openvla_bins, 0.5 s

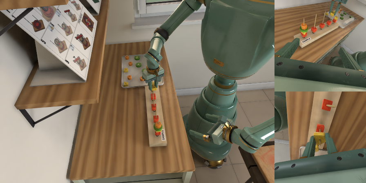R 90 -27 1136, 6 69 72, -88 38 -29, 27. L 279 144 874, -58 -13 81, 73 -52 44, 110. Camera 1719, -6 -69 -72

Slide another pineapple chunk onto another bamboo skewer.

128 135 136 128 128 128 57 128 128 128 128 128 128 255
